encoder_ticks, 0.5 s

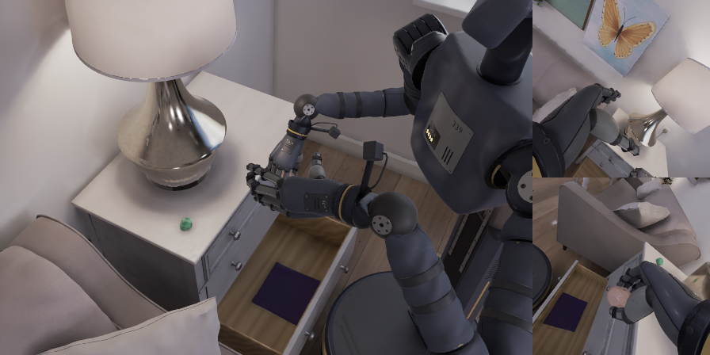R joints -27 20 21 110 57 -68 -58, 320 -340 787, 0 -1 -100, 77 64 -1, 40, tips 14 16 124, 21 69 125, 4 71 126, -13 65 122, -28 65 109. L joints 53 45 -31 131 65 -58 96, 470 42 1296, 0 -94 -34, -100 0 -1, 96, tips 15 12 123, 21 -106 124, 4 -106 125, -13 -107 122, -28 -104 102. Torso joints 784. Camera 692 661 2007, -19 -63 -75, -96 28 1
1743,2276,2292,3300,2696,1274,1392,40,14,16,124,21,69,125,4,71,126,-13,65,122,-28,65,109,2648,2565,1699,3541,2790,1387,3143,96,15,12,123,21,-106,124,4,-106,125,-13,-107,122,-28,-104,102,784

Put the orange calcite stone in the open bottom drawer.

1909,2222,2128,3120,2596,1341,1362,24,13,38,119,20,58,123,4,63,123,-12,63,121,-28,65,109,2647,2565,1700,3540,2790,1389,3143,96,15,12,123,21,-106,124,4,-106,125,-13,-107,122,-28,-104,102,784
